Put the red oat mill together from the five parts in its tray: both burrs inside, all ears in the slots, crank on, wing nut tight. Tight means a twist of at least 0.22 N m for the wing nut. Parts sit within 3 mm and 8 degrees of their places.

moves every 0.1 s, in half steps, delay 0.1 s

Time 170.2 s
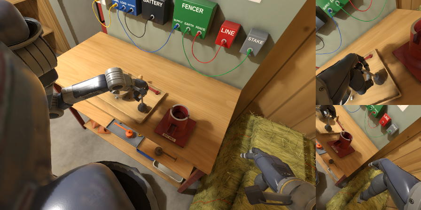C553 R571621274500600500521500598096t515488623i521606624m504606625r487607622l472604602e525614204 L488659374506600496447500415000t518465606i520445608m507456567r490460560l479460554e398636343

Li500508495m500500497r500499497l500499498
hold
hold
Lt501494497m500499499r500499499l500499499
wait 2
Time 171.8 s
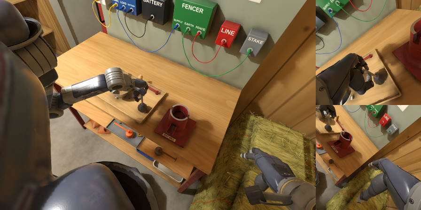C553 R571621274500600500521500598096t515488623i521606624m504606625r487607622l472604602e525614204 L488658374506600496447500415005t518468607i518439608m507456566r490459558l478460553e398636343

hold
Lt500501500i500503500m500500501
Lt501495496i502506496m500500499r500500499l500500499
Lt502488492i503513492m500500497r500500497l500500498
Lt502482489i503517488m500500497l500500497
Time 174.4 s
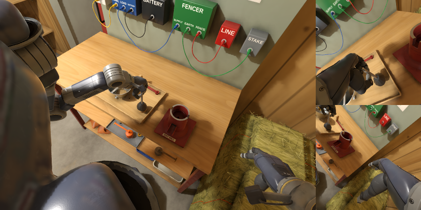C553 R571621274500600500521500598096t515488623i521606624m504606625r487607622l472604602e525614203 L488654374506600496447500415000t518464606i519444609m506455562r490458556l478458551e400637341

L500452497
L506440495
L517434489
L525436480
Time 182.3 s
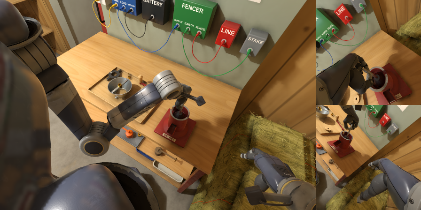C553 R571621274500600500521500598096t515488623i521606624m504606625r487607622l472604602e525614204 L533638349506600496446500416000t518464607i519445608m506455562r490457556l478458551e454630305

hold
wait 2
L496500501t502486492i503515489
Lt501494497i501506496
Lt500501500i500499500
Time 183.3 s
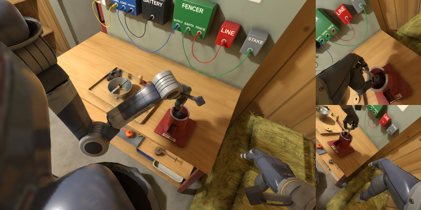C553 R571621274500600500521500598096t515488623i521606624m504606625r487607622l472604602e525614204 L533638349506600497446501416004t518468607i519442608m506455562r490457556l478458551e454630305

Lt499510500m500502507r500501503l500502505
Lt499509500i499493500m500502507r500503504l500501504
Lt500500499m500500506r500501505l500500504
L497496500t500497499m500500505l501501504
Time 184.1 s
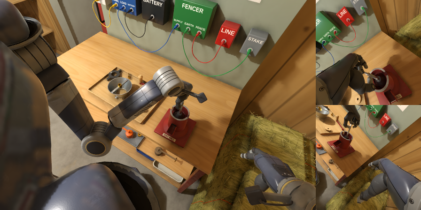C553 R571621274500600500521500598096t515488623i521606624m504606625r487607622l472604602e525614204 L534634349506600496445501416016t517475607i517431608m506457574r490460565l479461559e456628305

L472450523500496500500
L453474540500494503500
L436500557500494503500
L427520566501492502500e475524520
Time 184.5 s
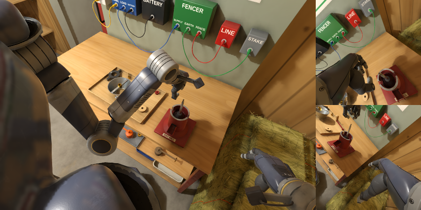C553 R571621274500600500521500598096t515488623i521606624m504606625r487607622l472604602e525614204 L527624355506600497448500414015t517475606i517431608m506457574r490460566l479461560e461625305

L424528569501490502500e468526521
L426528567501492502500
L426528567501492502500
L422530568500490503500
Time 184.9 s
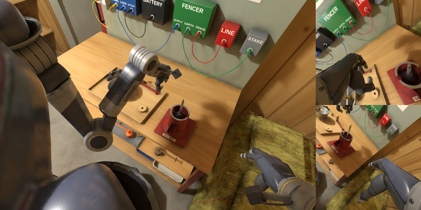C553 R571621274500600500521500598096t515488623i521606624m504606625r487607622l472604602e525614204 L511630371505600498454500411015t517475606i517431608m506457574r490460566l479461560e455631310

L422528568498490501500
L424526569500492500500
L423528570501492502500
L421530574501490502500e474512521
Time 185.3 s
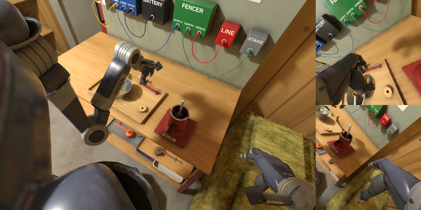C553 R571621274500600500521500598096t515488623i521606624m504606625r487607622l472604602e525614204 L497636384504600497459499409015t517475606i517431608m506457574r490460566l479461560e447636317

L422532573501490502500e479508519
L426532570501492502500e482508519
L424532569501492502500e488506520
L423532570501490502500e497502518
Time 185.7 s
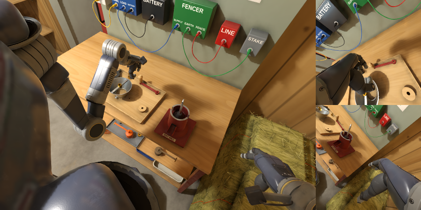C553 R571621274500600500521500598096t515488623i521606624m504606625r487607622l472604602e525614204 L478644401503600498466499406015t517475606i517431608m506457574r490460566l479461560e442638322

L423532570501490502500e505500519
L423532567501492502500e515498522
L426532567501492502500e525496528
L427530569501490502500e534492536
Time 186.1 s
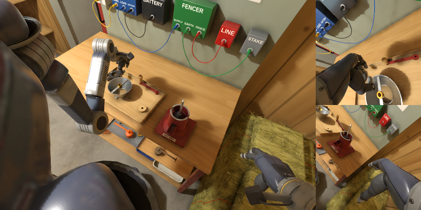C553 R571621274500600500521500598096t515488623i521606624m504606625r487607622l472604602e525614204 L462651417502600498472499404015t517475606i517431608m506457574r490460566l479461560e443638326

L430534569503490503500e531490542
L433542567503492503500e524490542
L440550559503492500500
L445554552503494500500
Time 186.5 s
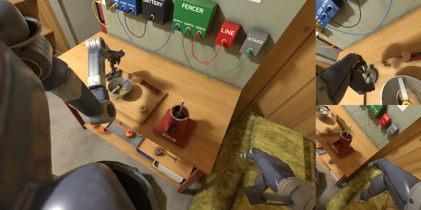C553 R571621274500600500521500598096t515488623i521606624m504606625r487607622l472604602e525614204 L449658430500600499478499402015t517475606i517431608m506457574r490460566l479461560e450636336

L456554541501496502500
L467548529501496502500
L481528515
hold
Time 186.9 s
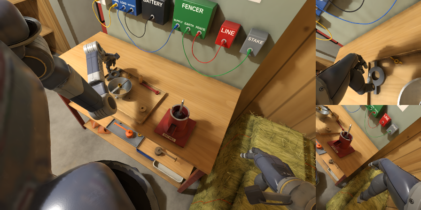C553 R571620274500600500521500598096t515488623i521606624m504606625r487607622l472604602e525614204 L439670439500600499482499402015t517475606i517431608m506457574r490460566l479461560e450635342

L499500498
hold
hold
hold
L500500500
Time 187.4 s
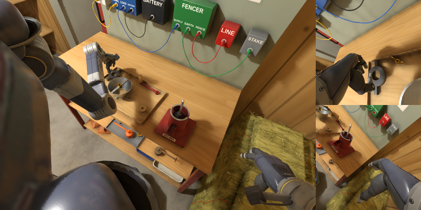C553 R571621274500600500521500598096t515488623i521606624m504606625r487607622l472604602e525614204 L438671440500600500482500402015t517475606i517431608m506457574r490460566l479461560e450635342

L502502499
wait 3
Lt500500501i500499501
Lt501505507i499493509
Lt500517516i497479516
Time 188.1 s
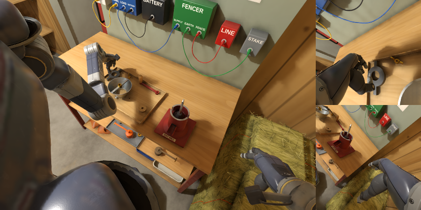C553 R571621274500600500521500598096t515488623i521606624m504606625r487607622l472604602e525614204 L438671440500600500482500402016t517475607i517431608m506457574r490460566l479461560e450635342

Lt500528516i499473514
Lt500530508i500474505
Lt499519501i501485500
Lt498509499i500493499
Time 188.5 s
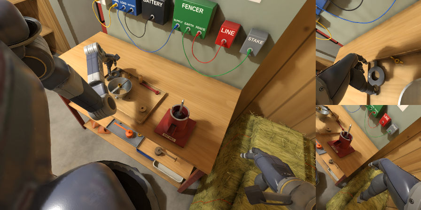C553 R571621274500600500521500598096t515488623i521606624m504606625r487607622l472604602e525614204 L438671440500600500482500402057t517502624i515402625m506457574r490460566l479461560e450635342

Lt498504499
hold
hold
hold
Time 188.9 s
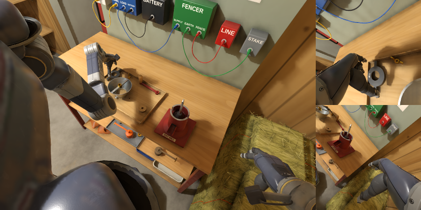C553 R571621274500600500521500598096t515488623i521606624m504606625r487607622l472604602e525614204 L438671440500600500482500402071t515512623i515395624m506457574r490460566l479461560e450635342

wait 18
L499514498t500492502i500503501
L500528497t500491502i500504502
L500534497i500504501
L499534498i500505501
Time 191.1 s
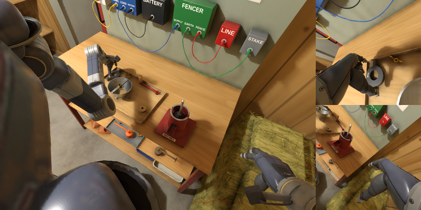C553 R571621274500600500521500598096t515488623i521606624m504606625r487607622l472604602e525614204 L439674439500600500482500402064t515506624i515397625m506457574r490460566l479461560e449636341

L499528498i500503500
L499522498i500500499
L500512500
Li500496498
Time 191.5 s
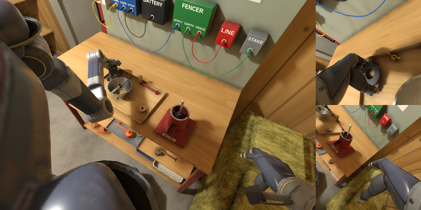C553 R571621274500600500521500598096t515488623i521606624m504606625r487607622l472604602e525614204 L439681439500600500482500402056t515503625i515406627m506457574r490460566l479461560e447637339

Li500496498
L497498500i500495498
Lt500494501i500498500m500500499r500500499l500500499e508496501
Lt500496500i500496498m500499500r499500500l501500500
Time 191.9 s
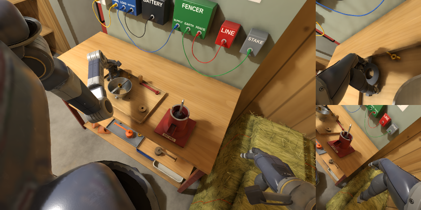C553 R571621274500600500521500598096t515488623i521606624m504606625r487607622l472604602e525614204 L439681439500600500482500402056t515503625i515407627m506457574r490460566l479461560e447637339

Lm500500501l501500500
L497500500500498500500t500499499i500499498m500500501r500500501l500500501
Lt500498499i500503499
Lt500496500i500505500
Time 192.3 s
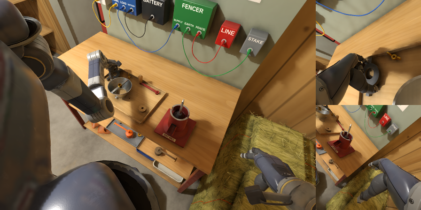C553 R571621274500600500521500598096t515488623i521606624m504606625r487607622l472604602e525614204 L439681439500600500483500402053t516498624i515404625m506456575r490460566l479461560e448636339

Lt500495500i500507500
Lt500494500i500507500
Lt499500500i500506500
Lt500499500i500502500
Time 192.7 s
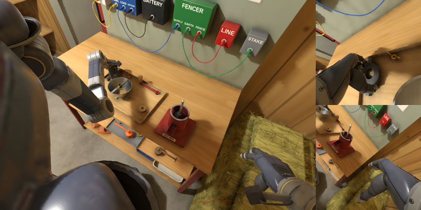C553 R571621274500600500521500598096t515488623i521606624m504606625r487607622l472604602e525614204 L439681439500600500483500401046t515496624i515412625m506456575r490460566l479461560e448636339

Lt500486500i500514500m500500498r500500498l500500498
Lt501473498i501525498m500500497r500500497
Lt502465495i503533495m500500497r500500497l501500497
Lm500500497r500500497l501499497
Lt503465494i503533494m500500497r500500497
Lm500500497r500500497l500500498
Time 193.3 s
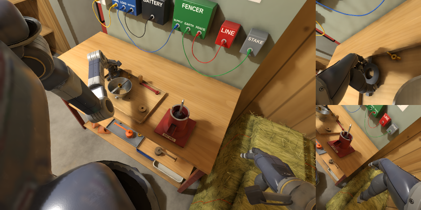C553 R571621274500600500521500598096t515488623i521606624m504606625r487607622l472604602e525614204 L439681439500600500483500402043t515494624i516414625m506456571r490460563l479461557e448636339

Lm500500497r500500497l500500498
hold
L499486498m500500497r500499497l500499498
L499472498
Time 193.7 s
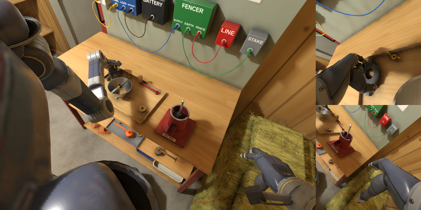C553 R571621274500600500521500598096t515488623i521606624m504606625r487607622l472604602e525614204 L439681439500600500483500402043t515493624i515414625m506456567r490460559l479460554e448636339

L500452500m500500497r500499498l500499498
L498436501
L503420497
L511410494500502500500m500499498r499499499l500499499
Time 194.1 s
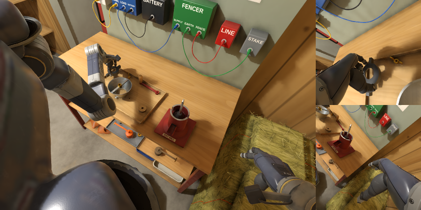C553 R571620274500600500521500598096t515488623i521606624m504606625r487607622l472604602e525614204 L439670440500600500483500401043t516493624i515414625m506456564r490459557l478459552e450636341

L529422485500506500500
L551444474500510500500e521494491
L574470464499514498500e511500473
L590488458499518498500e499506460
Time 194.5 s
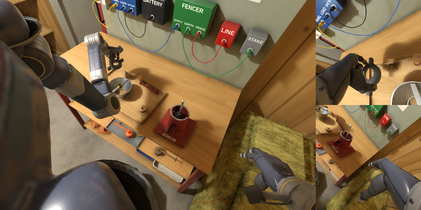C553 R571621275500600500521500598096t515488623i521606624m504606625r487607622l472604602e525614204 L446657436500600500479500402043t516493624i515414625m506455562r490458556l478458551e454634342

L594500458500520500500e492508458
L596502456500518500500e493506462
L593504456499518498500e494504467
L593504456499518498500e496502473
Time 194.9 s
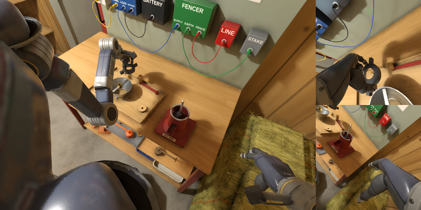C553 R571621274500600500521500598096t515488623i521606624m504606625r487607622l472604602e525614204 L469656426500600500464500407043t516493624i515414625m506455562r490458556l478458551e452635333

L594504455500518500500e502500478
L597502455499518498500
L597506455499518498500
L596514453500518500500
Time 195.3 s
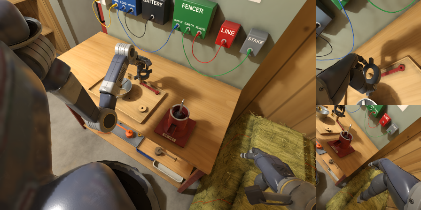C553 R571621274500600500521500598096t515488623i521606624m504606625r487607622l472604602e525614203 L487657418500600500453500412043t516493624i515414625m506455562r490458556l478458551e452636328

L592520454500518500500
L590520456499518498500
L589522457499518498500e522488490
L590524458500518497500e527486489
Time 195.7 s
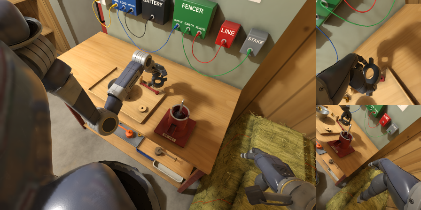C553 R571621274500600500521500598096t515488623i521606624m504606625r487607622l472604602e525614203 L509662408499600499441499419043t516493624i515414625m506455562r490458556l478458551e454634325

L590524458502518499500t501466494r500499499
L587524458500518500500
L578530460500516500500
L566538467500512497500
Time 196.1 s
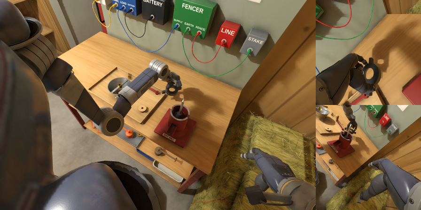C553 R571621274500600500521500598096t515488623i521606624m504606625r487607622l472604602e525614203 L531669397499600499430499429043t515493624i515414625m506455562r490457556l478458551e460631323

L546542478500510497500
L526544487
L509538495
L500530500
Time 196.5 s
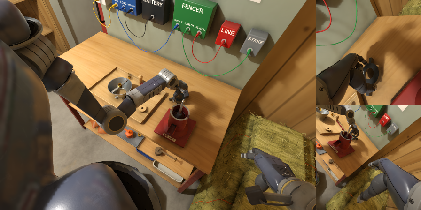C553 R571621274500600500521500598096t515488623i521606624m504606625r487607622l472604602e525614203 L541678393500600499426499433043t515493624i515414625m506455562r490457556l478458551e463630324

L496514501
hold
hold
hold
hold
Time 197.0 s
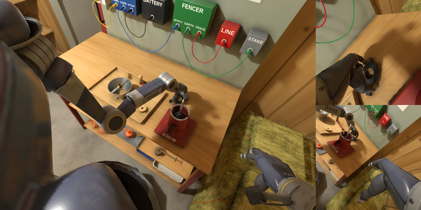C553 R571621274500600500521500598096t515488623i521606624m504606625r487607622l472604602e525614203 L541682393500600500426500433043t515493624i515414625m506455562r490457556l478458551e462630325

hold
L496496501
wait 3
L498498501t501481499i501519499
Lt500498500i500502500
L496498501t500501500i500499500
Lt500502500i500498500
Lt500503500i500497500
L497500500t500507500i500494500m500501502r500501502l500501501
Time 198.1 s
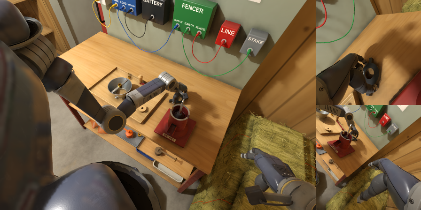C553 R571621274500600500521500598096t515488623i521606624m504606625r487607622l472604602e525614203 L541682393500600500426500433047t515496624i515411625m506455562r490457556l478458551e462630325

Lt500508500i500491500m500501506r500501504l500502503
Lt500505500i500494500m500500507r500503504l501502506
Li500498500m500500506r500501505l500501504
Li500501500m500500506l500500502
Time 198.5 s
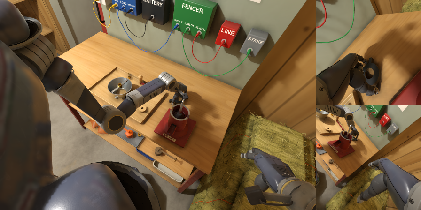C553 R571621274500600500521500598096t515488623i521606624m504606625r487607622l472604602e525614203 L541682393500600500426500433059t515503624i515403625m506456568r490459559l478460554e462630325

L497490500500502500500r500500502l500500502
L497476500497504500500t500499500m500500503r500500502
L497466500495510497500r500500502
L496466501489518493500r500500502l501500501e510492510
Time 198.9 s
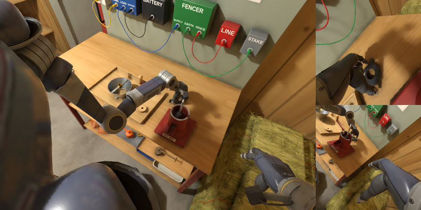C553 R571621274500600500521500598096t515488623i521606624m504606625r487607622l472604602e525614203 L541679393500600498424499435057t515503624i515404625m506456574r490460563l478460558e462630325

L494474502484526490500r500500502e514492517
L496482501483528488500r500500502l501500501
L496490501484526490500l500501501
L497494500484526490500
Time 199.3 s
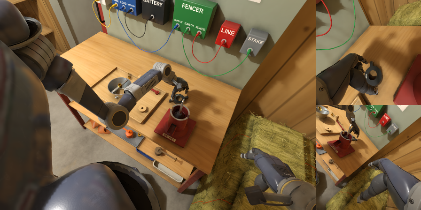C553 R571621274500600500521500598096t515488623i521606624m504606625r487607622l472604602e525614204 L540674393505599489415499448057t515502624i515404625m506456574r490460565l479460559e464629328

L497498500484528490500
L497498500484528490500
L498498501486526488500
L498498501484526487500
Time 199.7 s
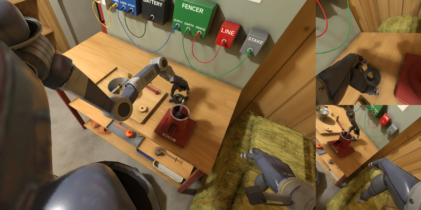C553 R571621274500600500521500598096t515488623i521606624m504606625r487607622l472604602e525614203 L541674392509597475406500467057t515502624i515404625m506456574r490460566l478461559e467627335

L498496501487522490500
hold
L497498500497502500500
hold
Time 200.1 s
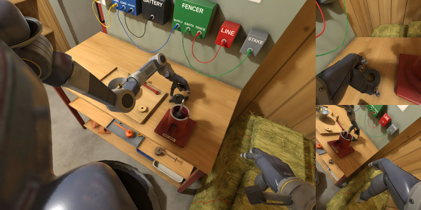C553 R571621274500600500521500598096t515488623i521606624m504606625r487607622l472604602e525614203 L541673392511593466402504481057t515502624i515404625m506456574r490460566l478461559e469624342

hold
Lt500501500i500499500m500500501
Lt500508499i501490497m499497510r500500503l501500501
Lt499519494i503482493m498477533r499493526l501501512
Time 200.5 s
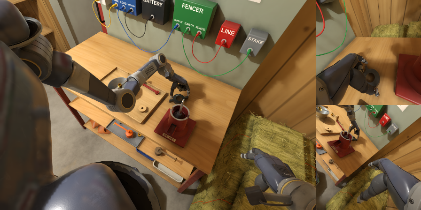C553 R571621274500600500521500598096t515488623i521606624m504606625r487607622l472604602e525614203 L541673392511593465402504481058t515503624i515403625m506456575r490460566l478461559e470624342

Lt500527487i505476487m498439538r496460547l497483539
Lt501524485i505479487m499426523r495421537l492442541
Lt500515487i503485489m500437500r498424513l488418513
Li501491493r502454494l491435488
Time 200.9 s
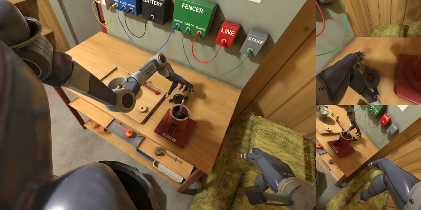C553 R571621274500600500521500598096t515488623i521606624m504606625r487607622l472604602e525614203 L541673392510593465402504481096t515530614i520379613m504402616r484422615l476443600e470624342

Lt500502497r502480491l498469479
Lt500501499r501490494l502490490
L497506500t500496504i500505504m500504504r501502503l504501501
L496520498502500499500t500496505r501504504l502503503
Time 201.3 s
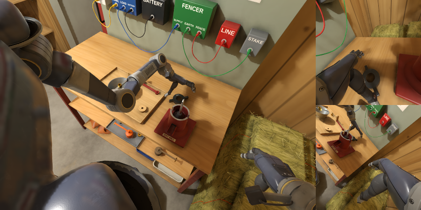C553 R571621274500600500521500598096t515488623i521606624m504606625r487607622l472604602e525614203 L541673392511593466402504481096t515536606i521370607m504370608r487371605l469376585e470624342

L496532498m500505504l501504504
L494536499t500496503i500503503m500504503r500502502
L494532499i500499500m499500500
L496526501t500496502i500502501m500501500
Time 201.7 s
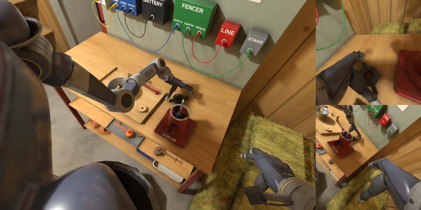C553 R571621274500600500521500598096t515488623i521606624m504606625r487607622l472604602e525614203 L541680392511593466402504481096t515531612i521376612m504377614r488376611l472383593e468625343

L497516500t500501500i500502502m500501501
Lt500499501i500502502m500501501
L497500500t500491505i500506503m500503501
Lt500499500i500501501m500500501
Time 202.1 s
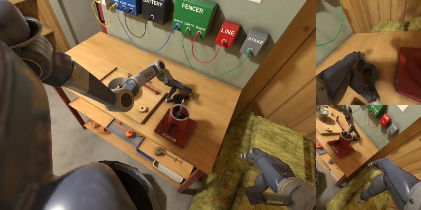C553 R571621274500600500521500598096t515488623i521606624m504606625r487607622l472604602e525614203 L540683392511593466402504481096t515529613i521377613m504377614r487377611l472384593e468625343

Lm500500501
Lt500499501i501504504m500505505r500508506l500508506
Lt501489507i501512508m500512508r500513508l500512509
Lt501489507i500513508m500513508r500513508l500511508
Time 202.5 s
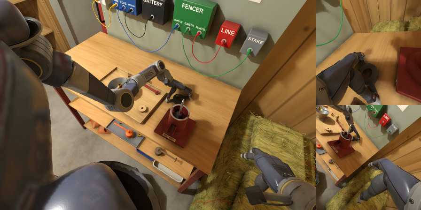C553 R571621274500600500521500598096t515488623i521606624m504606625r487607622l472604602e525614203 L540684392511593466402504481096t515525615i521381617m504380618r487381615l472389598e468625343

Lt500492505i500513507m500513506r500513505l500506504
Lt500498500i500501500m500501499r500505503l500497498
Lt500489502i500505500m500504499r499502501
Lt501476505i499509501m500508500r499499500
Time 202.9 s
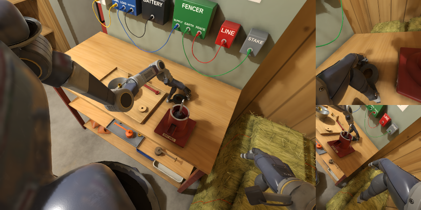C553 R571621274500600500521500598096t515488623i521606624m504606625r487607622l472604602e525614203 L541683392512594467402505481096t515520620i521393623m504386622r488390620l473397603e468625343

Lt501474505i499512502m500510501r499500500
Li500511503m501519504r499504502l499499500
Lt498471504i500513504m502525506r499512502l499504502
Lm502527506
